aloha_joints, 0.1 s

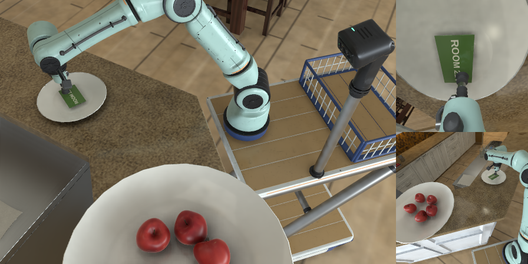R joints 17 29 22 82 -11 71 65, 853 -149 14, 0 0 -100, 85 52 0, 0. Camera 680 713 817, -17 -59 -79, -96 28 0
[0.294, 0.506, 0.385, 1.429, -0.192, 1.246, 1.133, 0.00]

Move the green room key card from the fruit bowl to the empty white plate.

[0.294, 0.504, 0.384, 1.432, -0.191, 1.245, 1.133, 1.00]
